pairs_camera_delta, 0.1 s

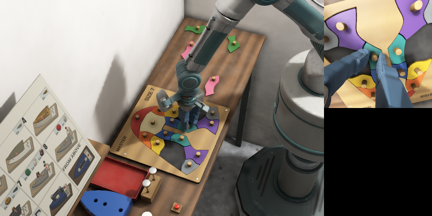R 84 59 1616, 1 66 75, -80 45 -39, 20. Camera 1336, -5 -63 -78

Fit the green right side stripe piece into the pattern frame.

position x=-1 y=-8 z=-10 rotation rx=+0.0 ry=-0.1 rz=+0.0
